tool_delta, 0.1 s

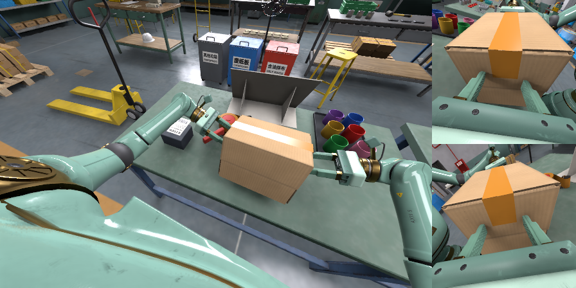R 310 412 246, -88 31 36, 43 23 87, 71. L 45 425 378, 83 38 -42, -44 -3 -90, 71. Base. Head 26 52. Camera 1358, 0 79 62, 100 0 0

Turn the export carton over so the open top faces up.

R504491504509507524499 L512508498492508475499 B500500500
